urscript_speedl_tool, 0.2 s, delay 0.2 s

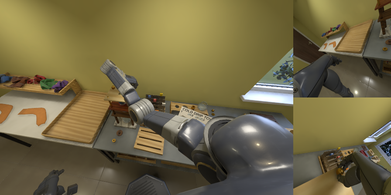R -112 473 551, 0 100 1, 88 0 48, 16, tips 14 32 124, 24 63 125, 6 62 124, -10 43 56, -22 42 51. L -382 607 28, -9 99 10, 67 13 -73, 96, tips 15 12 123, 21 -106 124, 4 -106 125, -13 -107 122, -28 -104 102. Base. Head -26 46. Camera 860, 0 72 70, 100 0 0

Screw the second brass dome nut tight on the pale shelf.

speedl(in_tool([0.000, 0.005, 0.001, 0.01, 0.01, -1.71]), a=5) # right
rq_move(194) # right
set_thumb([0.002, -0.017, -0.003]) # right
set_index([0.001, 0.015, 0.000]) # right
set_middle([-0.001, 0.016, 0.001]) # right
set_ring([0.000, 0.000, 0.000]) # right
set_little([0.000, 0.000, 0.000]) # right
speedl(in_tool([0.000, 0.000, 0.000, 0.00, 0.00, 0.00]), a=5) # left
rq_move(0) # left
set_thumb([0.000, 0.000, 0.000]) # left
set_index([0.000, 0.000, 0.000]) # left
set_middle([0.000, 0.000, 0.000]) # left
set_ring([0.000, 0.000, 0.000]) # left
set_little([0.000, 0.000, 0.000]) # left
set_base([0.000, 0.000, 0.00])
set_head([0.00, 0.00])
